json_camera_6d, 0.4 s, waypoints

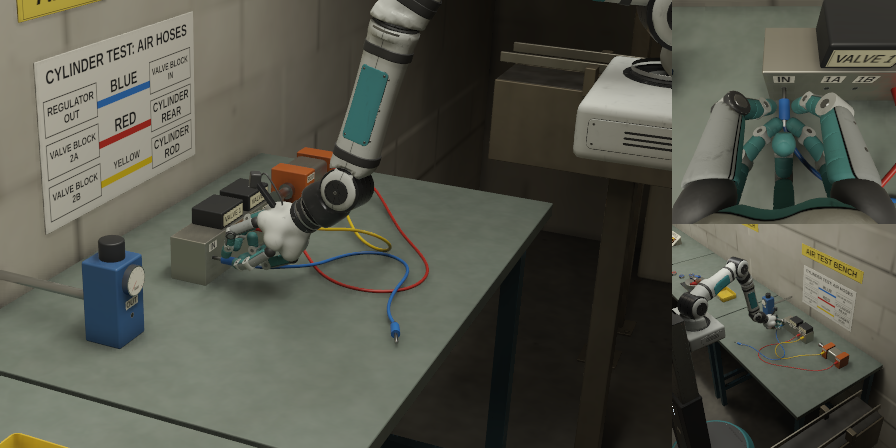R -162 61 1914, -72 47 52, 70 47 54, 23, tips 0 -28 146, 27 -9 147, 8 7 146, 12 -17 93, -7 -5 145. Base. Camera 826, 3 -93 -37
{"arm": {"position": [-0.162, 0.061, 1.914], "rotation": [-0.012, -0.745, 0.667, 0.699, 0.470, 0.539], "gripper": 0.023, "thumb": [0.000, -0.028, 0.146], "index": [0.027, -0.009, 0.147], "middle": [0.008, 0.007, 0.146], "ring": [0.012, -0.017, 0.093], "little": [-0.007, -0.005, 0.145]}, "base": [0.000, 0.000, 0.000]}

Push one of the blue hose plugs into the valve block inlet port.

{"arm": {"position": [-0.178, 0.054, 1.918], "rotation": [-0.011, -0.746, 0.666, 0.697, 0.472, 0.540], "gripper": 0.022, "thumb": [0.000, -0.028, 0.146], "index": [0.027, -0.009, 0.147], "middle": [-0.005, -0.005, 0.135], "ring": [0.012, -0.017, 0.093], "little": [0.008, 0.004, 0.133]}, "base": [0.000, 0.000, 0.000]}
